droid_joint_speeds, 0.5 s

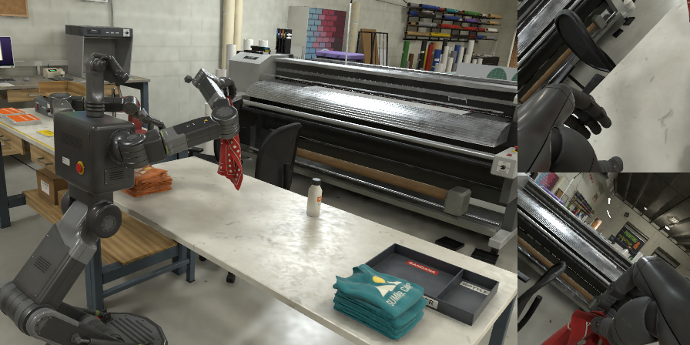R joints 109 28 -76 92 44 -67 59, 627 -53 451, 60 11 -79, 78 15 61, 0, tips 13 37 125, 21 51 126, 3 52 126, -13 47 122, -28 49 109. L joints 108 71 -104 107 77 -47 25, 527 310 191, 14 -4 -99, -94 31 -15, 36, tips 15 -21 124, 21 -72 126, 4 -73 125, -12 -73 122, -28 -75 109. Torso joints 282. Base. Camera -858 -1490 778, 73 60 -31, 65 -76 6

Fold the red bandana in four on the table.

[0.00, 0.00, 0.00, 0.00, 0.00, 0.00, 0.00, 1.00, 0.000, 0.000, 0.000, 0.000, 0.000, 0.000, 0.000, 0.000, 0.000, 0.000, 0.000, 0.000, 0.000, 0.000, 0.000, -0.09, -0.04, 0.04, 0.08, 0.03, 0.20, -0.12, 0.62, 0.000, 0.000, 0.000, 0.000, 0.000, 0.000, 0.000, 0.000, 0.000, 0.000, 0.000, 0.000, 0.000, 0.000, 0.000, 0.000, 0.000, 0.000, 0.000]
